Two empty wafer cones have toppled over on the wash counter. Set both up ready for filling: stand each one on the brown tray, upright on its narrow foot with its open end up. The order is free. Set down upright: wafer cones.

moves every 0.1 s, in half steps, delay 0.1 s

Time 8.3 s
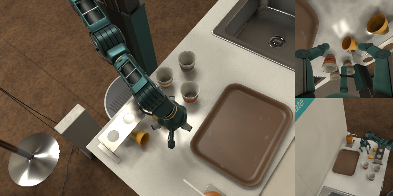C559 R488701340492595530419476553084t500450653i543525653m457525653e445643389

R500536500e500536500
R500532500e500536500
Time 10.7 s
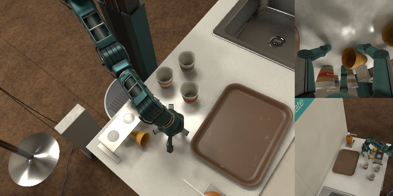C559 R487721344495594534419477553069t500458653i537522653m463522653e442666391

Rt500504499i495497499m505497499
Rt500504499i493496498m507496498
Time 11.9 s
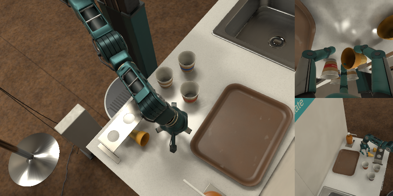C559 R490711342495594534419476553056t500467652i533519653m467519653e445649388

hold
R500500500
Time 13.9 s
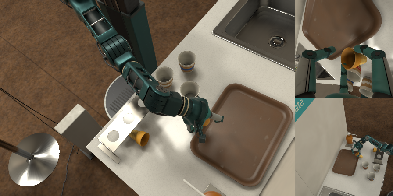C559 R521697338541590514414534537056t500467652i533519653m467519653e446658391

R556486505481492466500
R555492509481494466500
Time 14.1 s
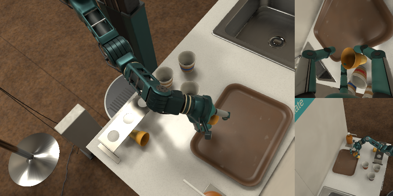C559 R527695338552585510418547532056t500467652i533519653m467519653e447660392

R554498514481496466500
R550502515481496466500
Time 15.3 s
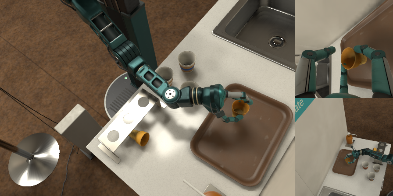C559 R551697347588547490454588507056t500467652i533519653m467519653e450681405

R500528503
R500526500
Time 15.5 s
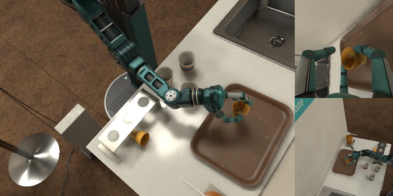C559 R551700348588545488455589507056t500467652i533519653m467519653e450682405

R500522500
R500516500
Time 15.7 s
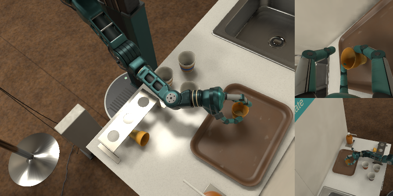C559 R551703347588545488455589507056t500467652i533519653m467519653e450681405

R500512500
R500508500
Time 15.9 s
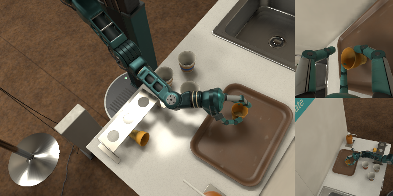C559 R551704348588545489455589507056t500467652i533519653m467519653e450680405

hold
hold
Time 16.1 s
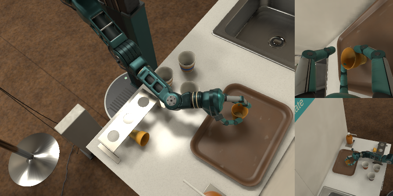C559 R551705347588545488455589507056t500467652i533519653m467519653e451679404

hold
hold
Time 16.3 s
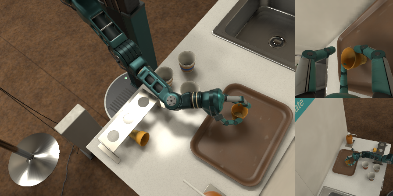C559 R551705347588545488455589507056t500467652i533519653m467519653e451679404

hold
hold
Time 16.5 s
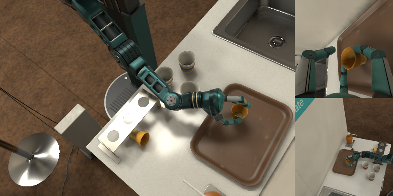C559 R551705348588545489455589507056t500467652i533519653m467519653e451679404

hold
hold
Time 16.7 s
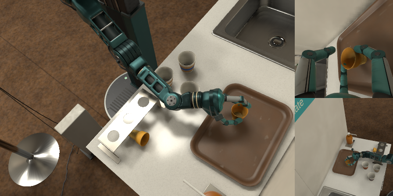C559 R551705348588545489455589507056t500467652i533519653m467519653e451679404

hold
hold
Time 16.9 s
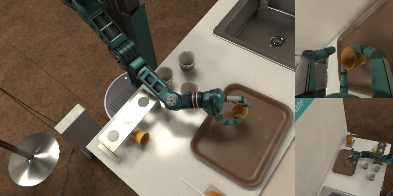C559 R551705347588545489455589507056t500467652i533519653m467519653e451679404

hold
hold
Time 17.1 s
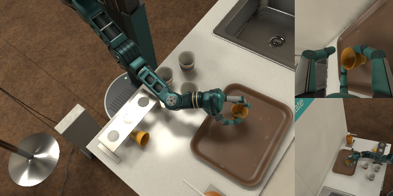C559 R551705348588545489455589507056t500467652i533519653m467519653e451679404

hold
hold
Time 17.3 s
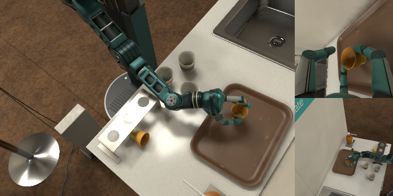C559 R551705348588545489455589507056t500467652i533519653m467519653e451679404

hold
hold
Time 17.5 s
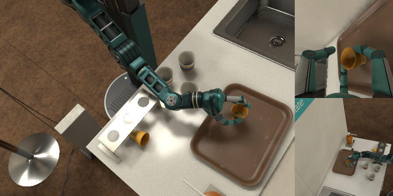C559 R551705348588545489455589507056t500467652i533519653m467519653e451679404

hold
hold
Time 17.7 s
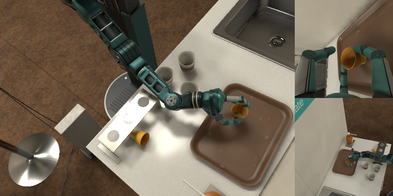C559 R551705348588545489455589507056t500467652i533519653m467519653e451679404

hold
R500502500i495497499m505497499
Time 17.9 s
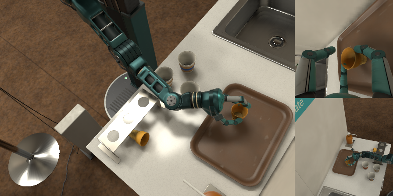C559 R551705348588545489455589507056t500467652i533519653m467519653e451679404

R500504500t500494500i500500499m500500499
Rt500487501i507504500m493504500
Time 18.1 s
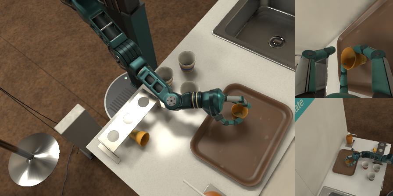C559 R551705347588545488455589507056t500466652i533519653m467519653e451679404

Rt500484501i510506500m490506500
Ri510506500m490506500
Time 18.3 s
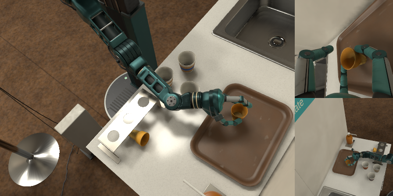C559 R551706347588545488455589507067t500458652i536521652m464521652e451678404

Ri506503500m494503500
hold
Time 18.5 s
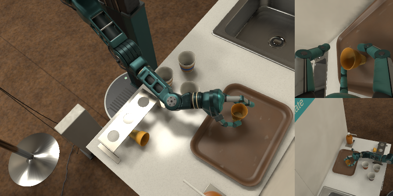C559 R551706347588545489455589507082t500450653i542525652m458524652e451678404

R499492502
R496484502
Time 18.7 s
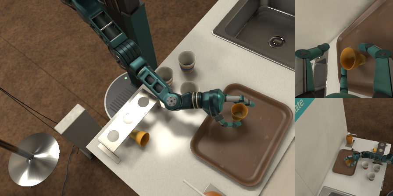C559 R551705348588545489455589507084t500450653i543525652m457525652e451679404

R493472502
R489460501
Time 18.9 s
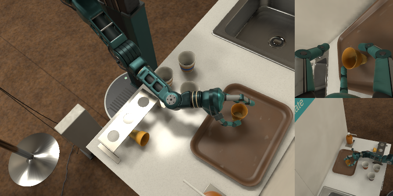C559 R551704348588546489455589507084t500450653i544525652m457525652e450680405

R484448500500500503500
R478444498
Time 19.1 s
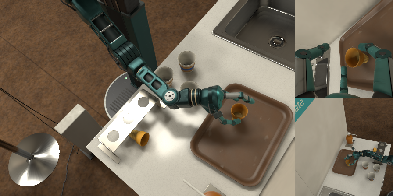C559 R550699348588546489455589507084t500450653i544525652m457525652e449683406

R469458490502502510500
R459482481504504517500
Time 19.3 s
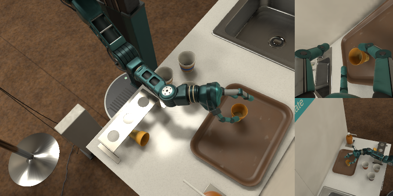C559 R547693347587547488453588507084t500450653i544525652m457525652e447685406

R451500475506506524500
R445510472507508526500
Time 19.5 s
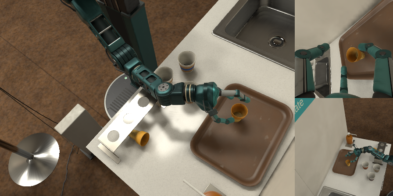C559 R543693345584553488447585510084t500450653i544525652m457525652e446686406

R438512471507510532500
R434516473507512535500
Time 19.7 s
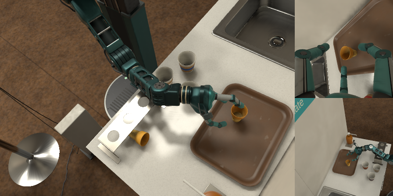C559 R537694342577562487440579513084t500450653i544525652m457525652e444687405

R432516472509514536500
R432518475509516536500
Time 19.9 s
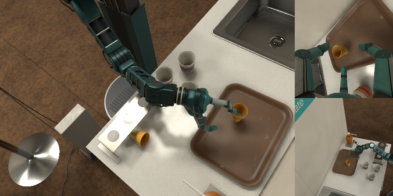C559 R529696339568571485431570518084t500450653i544525652m457525652e442687403

R431516476508516538500
R433516480508516538500
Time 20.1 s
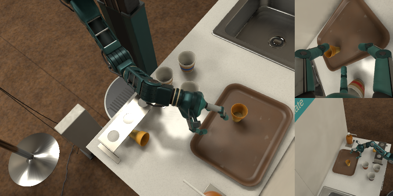C559 R522698337558580484424560525084t500450653i544525652m456525652e441686402

R433514483507516535500
R433514483507518535500
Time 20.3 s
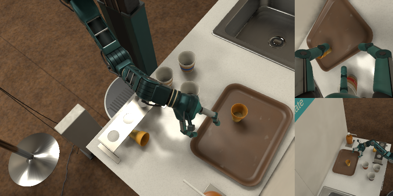C559 R515700335546587483418549531084t500450653i544525652m457525652e441685401

R433514486507518535500
R435514487506518536500
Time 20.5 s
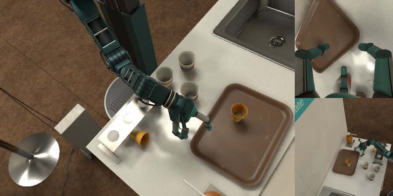C559 R507702333534593483415538537084t500450653i544525652m457525652e441683400

R434514489506518536500
R432512490507518535500
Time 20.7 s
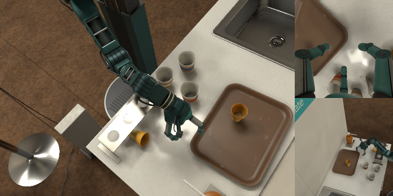C559 R500703332521596483414526543084t500450653i544525652m457525652e441682399

R431512492507520535500
R433514493506520536500
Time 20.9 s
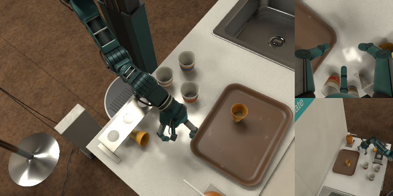C559 R492705331508599485414514550084t500450653i544525652m457525652e441680398

R434514495506518536500
R434512495507518535500
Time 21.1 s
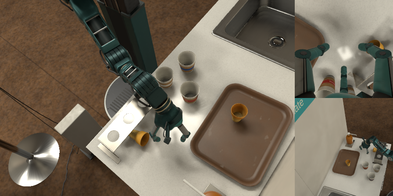C559 R485706330494599487417502556084t500450653i544525652m457525652e442679398

R436510496506518531500
R441510495504516529500
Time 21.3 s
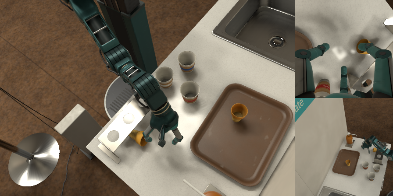C559 R478708329482598491422491561084t500450653i544525652m457525652e442677397

R450510497504514524500
R462506499502510520500
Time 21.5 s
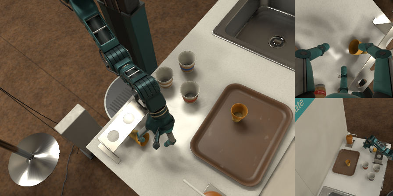C559 R471709329472596494426482565084t500450653i544525652m457525652e442676396

R477504499501506511500
R492500501501502506500
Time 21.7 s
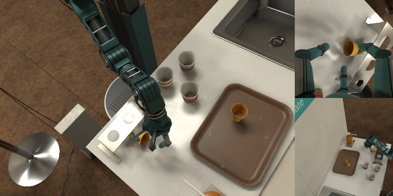C559 R467709329466594495430478568084t500450653i544525652m457525652e442676396

hold
hold
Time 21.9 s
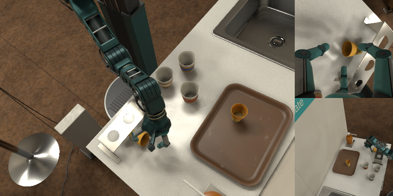C559 R467709329465593496431477568084t500450653i544525652m457525652e442675396

R500510500496496502500
R497522500492492506500
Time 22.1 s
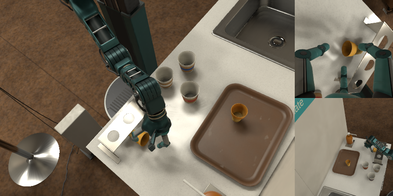C559 R467709329465593495430477568084t500450653i544525652m457525652e443675396

R492530501489492509500
R490532499489492507500
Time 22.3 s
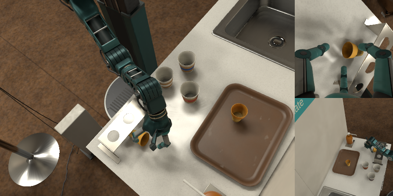C559 R466713329461592490429477566084t500450653i544525652m456525652e442679398

R488534498493494505500
R487532497
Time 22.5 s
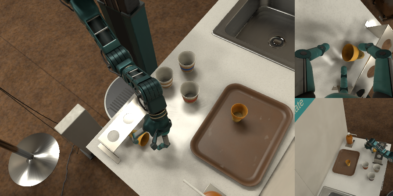C559 R465715329461591487428478565084t500450653i544525652m457525652e442681399

R488526495
R490522497498500499500
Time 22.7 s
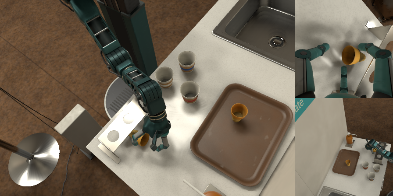C559 R464718328460590486427478565084t500450653i544525652m456525652e441684400

hold
hold
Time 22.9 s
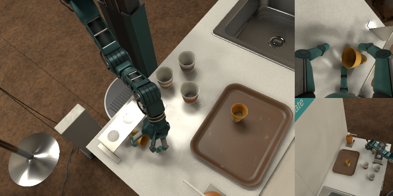C559 R463721328460591486427478565084t500450653i544525652m457525652e440685401

hold
R500500500
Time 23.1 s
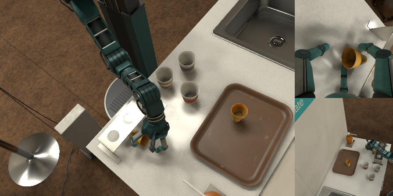C559 R463721328460591485427479565084t500450653i544525652m457525652e440685401

Rt500503500i498499500m502499500
R500502500t500509500i493496500m507496500
